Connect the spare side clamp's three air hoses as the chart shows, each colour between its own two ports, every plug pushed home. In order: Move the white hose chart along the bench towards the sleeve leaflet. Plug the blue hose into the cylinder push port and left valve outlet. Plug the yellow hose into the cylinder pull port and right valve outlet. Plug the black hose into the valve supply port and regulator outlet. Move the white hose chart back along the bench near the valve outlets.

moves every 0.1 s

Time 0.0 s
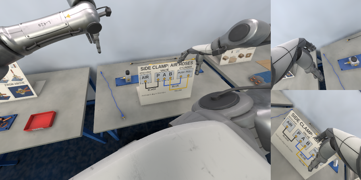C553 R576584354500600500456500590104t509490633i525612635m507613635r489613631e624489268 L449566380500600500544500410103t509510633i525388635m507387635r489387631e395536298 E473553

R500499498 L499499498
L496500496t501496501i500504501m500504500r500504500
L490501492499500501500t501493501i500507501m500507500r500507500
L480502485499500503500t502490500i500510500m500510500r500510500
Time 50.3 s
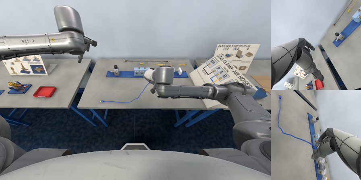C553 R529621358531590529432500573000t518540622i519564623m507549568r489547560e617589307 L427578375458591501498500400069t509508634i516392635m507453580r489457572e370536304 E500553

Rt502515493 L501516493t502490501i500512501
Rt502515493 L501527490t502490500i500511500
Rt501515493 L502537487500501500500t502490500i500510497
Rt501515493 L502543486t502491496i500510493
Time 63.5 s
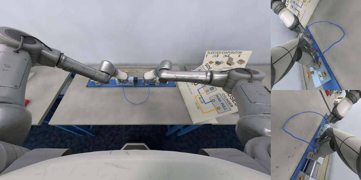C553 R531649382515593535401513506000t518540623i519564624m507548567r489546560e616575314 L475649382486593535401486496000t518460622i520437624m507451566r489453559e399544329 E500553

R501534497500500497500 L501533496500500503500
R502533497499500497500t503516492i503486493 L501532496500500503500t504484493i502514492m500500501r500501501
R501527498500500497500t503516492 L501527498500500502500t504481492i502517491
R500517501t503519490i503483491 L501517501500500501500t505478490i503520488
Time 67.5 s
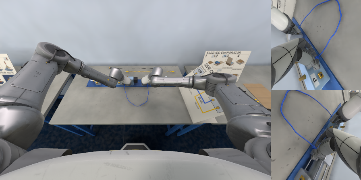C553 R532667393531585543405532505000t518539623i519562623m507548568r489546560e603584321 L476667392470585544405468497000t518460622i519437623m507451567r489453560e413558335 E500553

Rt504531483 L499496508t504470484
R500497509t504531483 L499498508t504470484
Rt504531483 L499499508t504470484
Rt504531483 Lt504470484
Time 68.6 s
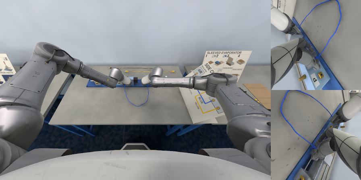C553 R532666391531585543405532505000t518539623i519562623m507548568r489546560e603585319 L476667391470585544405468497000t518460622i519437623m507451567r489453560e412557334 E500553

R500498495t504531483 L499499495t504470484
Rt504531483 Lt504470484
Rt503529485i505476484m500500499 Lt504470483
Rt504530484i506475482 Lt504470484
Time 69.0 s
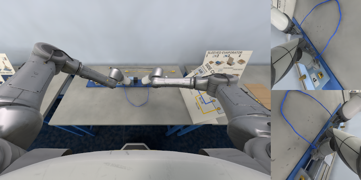C553 R532666390531585543405532505000t518540623i519563624m507548567r489546560e604584317 L476666389470585544405468497000t518459623i519437624m507451567r489453560e411557332 E500553

Rt504530484 Lt503472485i505527482
R499498496t501515494i502486493 Lt501486494i502514493
R499498497t500499500i500499500m500500501 L500499497t500501500i499500500
R499499498i500501500 L500499498i500499500
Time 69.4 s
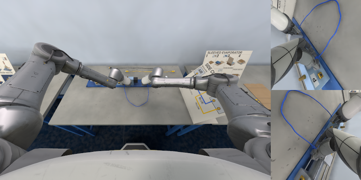C553 R532666390531585543405532505001t518539623i519563624m507548567r489546560e604584317 L476666389470585544405468497001t518461623i519436624m507451567r489453560e411557332 E500553

R499499499t500499500 L499499500t500501500
Rt500499500i500501500 Lt500501500i500499500
Rt500499500i500502500 Lt500502500i500499500
R500500500t499494499i499505500m500500501r500499501 Lt499506500i499495500m500500501r500501501
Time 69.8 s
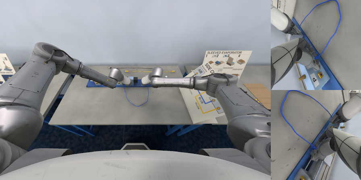C553 R531666391531585543405532505004t517537623i519565624m507548568r489546560e604585318 L476667390470585544405468497003t518462623i519434624m507451567r489453560e412557333 E500553

Rt498490499i499508500m500499506r500498505 L500499499t499509499i499491499m500501506r500502505
R498495496t499492499i499506500m500498508r500499506 L502495496m500502508r500503507
R496488492t500497500m500499508r500499506 L504489492i499498500m500502508r500503507
R496483490m500500506r500499506 L504484490t500501500i500502500m500500506r500501505
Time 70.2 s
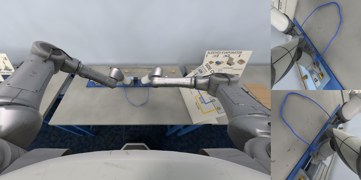C553 R531663389531585544405532505015t516529622i518572624m507547577r489544567e605584318 L477664388470585544405468497014t516470622i517426623m507453576r489457568e411556333 E500553

R497482490t500501500r500499505 L503482490m500500504r500500504
R498482492500503500500m500500502 L502482491501497500500i500501500m500500503
R499483494501508501500 L501484493501492499500
R500482495502512502500m500500501 L499482495502488498500
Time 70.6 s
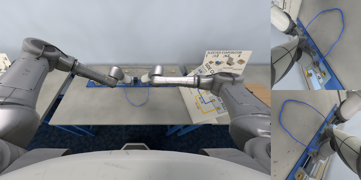C553 R530656386533584542406531513014t516529622i518572624m507547579r489544571e607582317 L478656385467584542406469489013t516470622i518428624m507453580r489456571e408553332 E500553

R502480495502514503500e505500497 L497479496502486498500
R503477495503516503500 L496477495502484497500e492496497
R504477495503516502500 L496477495503484497500e491496496
R504477496503516502500 L496476495503484497500e493496497
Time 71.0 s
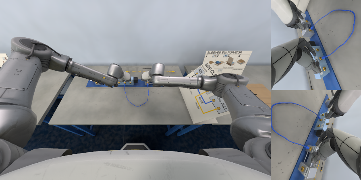C553 R532646384539584537410526536014t516529622i518572624m507547580r489544571e610582315 L476647384462585537410474466013t516470622i518428624m507453580r489456571e402551330 E500553

R504477496502516503500 L495477496503484497500
R504478496502515503500 L496478497503485498500
R504481496502513502500 L496481497502486498500
R502485497502510501500 L498485497501489498500
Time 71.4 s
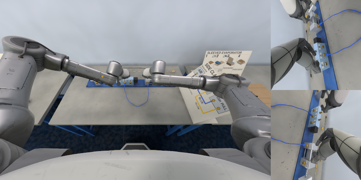C553 R534638383542585531419520555014t516529622i518572624m507547580r489544571e611583314 L474638382458585531418480446013t516470622i518428624m507453580r489456571e399549329 E500553

R501489498501508501500 L498489497501493499500
R500493498 L499493498501496500500
hold
R500499499501500499500 L500499499
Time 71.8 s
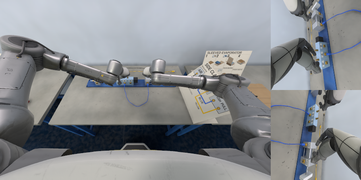C553 R534636382543585529422520559014t516529622i518572624m507547580r489544571e611583315 L474636382457585530421481442013t516470622i518428624m507453580r489456571e399549328 E500553

hold
R500500499500500500500
hold
B503499500
B511498499
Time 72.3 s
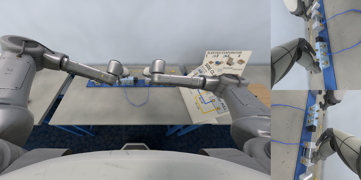C553 R534636383544585529422520559014t516529622i518572624m507547580r489544571e611583315 L474636382457585530421481442013t516470622i518428624m507453580r489456571e399549329 E500553

B522496499
R501501502 B532495499
B538494499
B541493499
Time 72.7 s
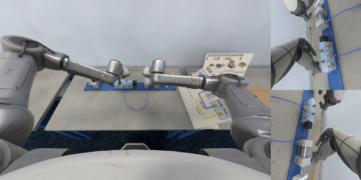C553 R534636383544585529422520559014t516529622i518572624m507547580r489544571e610583315 L474636383457585530421481442013t516470622i518428624m507453580r489456571e399549329 E500553

B541493499
B537494499
B529495499
B519497499
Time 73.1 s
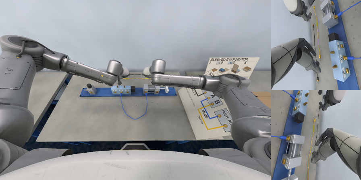C553 R534636382543585529422520559014t516529622i518572624m507547580r489544571e611583313 L474636381457585530421480442013t516470622i518428624m507453580r489456571e399548327 E500553

B509498499
hold
hold
hold
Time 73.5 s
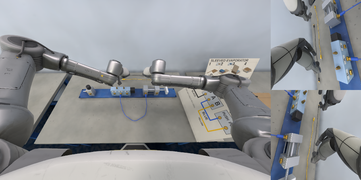C553 R534635382544585529422520559014t516529622i518572624m507547580r489544571e611583315 L474635382457585530421481442013t516470622i518428624m507453580r489456571e399548329 E500553

hold
hold
hold
hold
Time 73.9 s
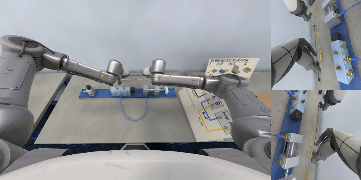C553 R534636382544585529422520559014t516529622i518572624m507547580r489544571e611583314 L474636382457585530421480442013t516470622i518428624m507453580r489456571e399549328 E500553

hold
R507499502501503500500 L500499502501497499500
R515500508501506501500 L500499507501494499500
R526500514501509502500 L500500511501491498500
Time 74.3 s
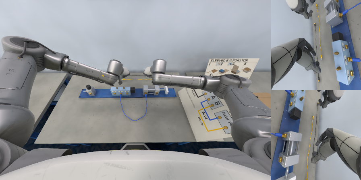C553 R537636384544585528424519563014t516529622i518572624m507547580r489544571e612583314 L474636384456585528424482438013t516470622i518428624m507453580r489456571e400549329 E500553

R534499518502512503500 L500499515502488498500
R541498521503515503500 L499499518503485498500
R544498522503517503500 L500498519503483497500
R545499523503517503500 L500499519503483497500
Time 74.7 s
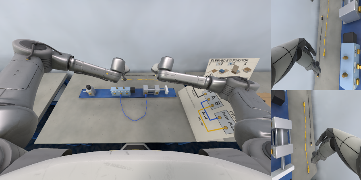C553 R554636393546587521439514578014t516529622i518572624m507547580r489544571e617583310 L473636391454586521438486422013t516470622i518428624m507453580r489456571e404553331 E500553

R545499523503517503500e506498496 L499500519503483497500e517508506
R545499523503517502500e504497498 L499501518503483497500
R544498523504517502500 L499502517504483497500
R543500523504517503500 L498504517504483497500
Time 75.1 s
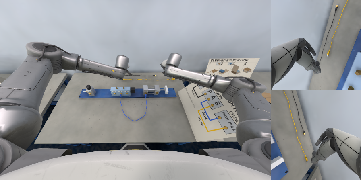C553 R574636403546588512461508592014t516529622i518572624m507547580r489544571e620582307 L473637399454588512460492409013t516470622i518428624m507453580r489456571e411557333 E500553

R542503522503517503500 L498505516503484497500
R536508519503516502500 L499507514503485497500
R530513516503514502500 L499509514503486498500
R524519512503510501500 L498515517502489499500
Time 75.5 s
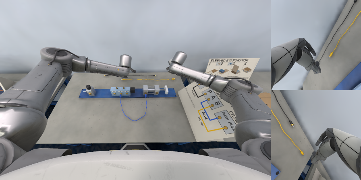C553 R591640411544590504484503599014t516529622i518572624m507547580r489544571e618585308 L473641406456590505482497402013t516470622i518428624m507453580r489456571e418563334 E500553

R520523510502507501500 L498521519502493499500e523516502
R516527508502505500500 L499526517502495499500
R513528507502504500500e486512504 L499528514502496499500
R509530505501504500500 L499530511502496499500
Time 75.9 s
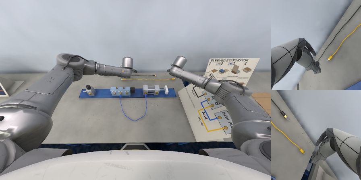C553 R599652415543590502493501600014t516529622i518572624m507547580r489544571e614590308 L472651414457590502492498400013t516470622i518428624m507453580r489456571e427571334 E500553

R508529504501504500500 L498529509502497499500
R505525502501503501500 L498525506502497499500
R503518501501502501500 L499519504
R502509500 L499510502
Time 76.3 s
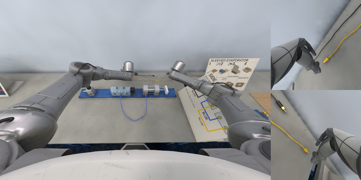C553 R602663417542591500498501600014t516529622i518572624m507547580r489544571e608595309 L472663418458591501497500400013t516470622i518428624m507453580r489456571e435579332 E500553

R499502499501500499500 L499502499501500500500
hold
hold
hold
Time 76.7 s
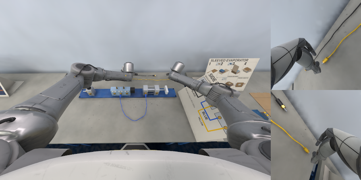C553 R602664417542591501498500600014t516529622i518572624m507547580r489544571e608596309 L472663418458591501497500400013t516470622i518428624m507453580r489456571e435580332 E500553

L499499499
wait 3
R498497499 L498499499
hold
hold
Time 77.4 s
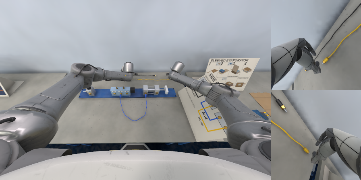C553 R602664417542591501498500600014t516529622i518572624m507547580r489544571e608596309 L472664418458591501497500400013t516470622i518428624m507453580r489456571e435580332 E500553

hold
R499508499500501500500 L499508498
R500518499500502500500 L499518499500499500500
R500524499500502500500 L499523499
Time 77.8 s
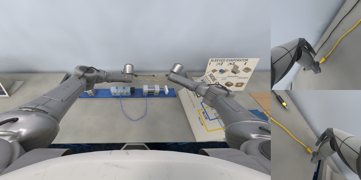C553 R602669418542591500500500600014t516529622i518572624m507547580r489544571e605597310 L472669418458591501498500400013t516470622i518428624m507453580r489456571e438583331 E500553

R499522499501502500500 L499522499500499500500
R498517498 L499517498
R499511498 L499510498
R499507498 L498508498e513506497
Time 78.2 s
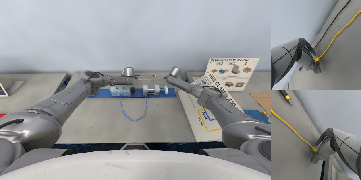C553 R602676418542591499502500600014t516529622i518572624m507547580r489544571e600601310 L472676418458591500499500400013t516470622i518428624m507453580r489456571e443589329 E500553

R499506498 L499507498
R499504498 L499503499
hold
hold
Rt500502500i500498500 Lt500499500i500501500
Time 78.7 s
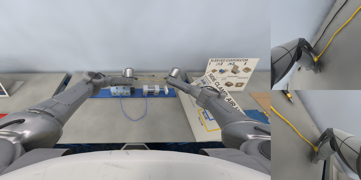C553 R602678418542591500502499600014t516529622i518572624m507547580r489544571e598602310 L472678419458591501499500400013t516470622i518428623m507453580r489456571e445590329 E500553

Rt501505500i501495500 Lt501495500i501504500
Rt501505500
Rt501505500i501495500 Lt501495500i501504500
Rt501505500i501495500 Lt501495500i500504500
